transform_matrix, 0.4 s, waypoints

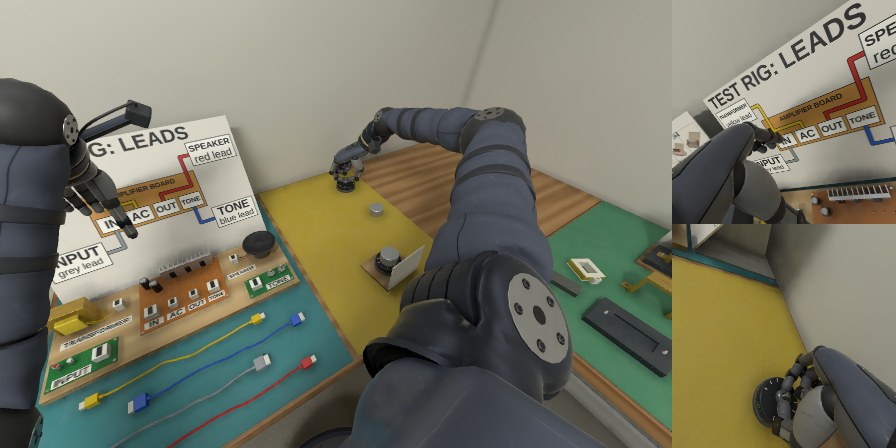R 505 -625 22, 0 0 -100, 90 43 0, 4, tips 15 33 107, 19 60 109, 6 44 75, -10 41 66, -21 40 60. L 604 -87 189, 0 0 -100, -100 0 0, 96, tips 15 12 123, 21 -106 124, 4 -106 125, -13 -107 122, -28 -104 102. Camera 101 -65 480, 45 -57 -68, -78 -62 0
right matrix: -0.428 0.904 -0.004 0.505 0.904 0.428 0.002 -0.625 0.004 -0.003 -1.000 0.022; gripper: 0.004; thumb: 0.015 0.033 0.107; index: 0.019 0.060 0.109; middle: 0.006 0.044 0.075; ring: -0.010 0.041 0.066; little: -0.021 0.040 0.060
left matrix: 0.000 -1.000 0.000 0.604 -1.000 0.000 0.001 -0.087 -0.001 0.000 -1.000 0.189; gripper: 0.096; thumb: 0.015 0.012 0.123; index: 0.021 -0.106 0.124; middle: 0.004 -0.106 0.125; ring: -0.013 -0.107 0.122; little: -0.028 -0.104 0.102

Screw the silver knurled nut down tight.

right matrix: -0.421 0.907 -0.005 0.505 0.907 0.421 0.002 -0.624 0.004 -0.004 -1.000 0.021; gripper: 0.010; thumb: 0.018 0.030 0.106; index: 0.018 0.065 0.108; middle: 0.006 0.045 0.074; little: -0.021 0.040 0.059
left matrix: 0.001 -1.000 -0.001 0.604 -1.000 -0.001 0.001 -0.087 -0.001 0.001 -1.000 0.189
